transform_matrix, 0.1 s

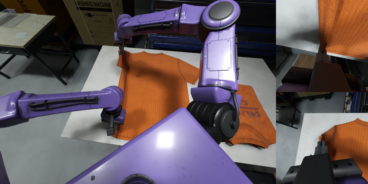R 661 -246 159, 56 -2 -83, -32 -93 -19, 3. L 253 7 63, -20 23 -95, -63 -77 -5, 3. Base. Head -32 60. Camera 107 -35 584, 42 -26 -87, -52 -85 0
right matrix: 0.765 -0.324 0.556 0.661 -0.376 -0.927 -0.024 -0.246 0.523 -0.191 -0.831 0.159; gripper: 0.003
left matrix: 0.749 -0.633 -0.197 0.253 -0.593 -0.772 0.228 0.007 -0.296 -0.054 -0.954 0.063; gripper: 0.003
base: 0.000 0.000 0.000
head: -0.550 1.049

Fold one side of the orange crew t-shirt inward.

right matrix: 0.693 -0.464 0.552 0.631 -0.526 -0.849 -0.052 -0.284 0.493 -0.254 -0.832 0.189
left matrix: 0.746 -0.634 -0.205 0.243 -0.582 -0.770 0.262 -0.005 -0.324 -0.076 -0.943 0.072; gripper: 0.000
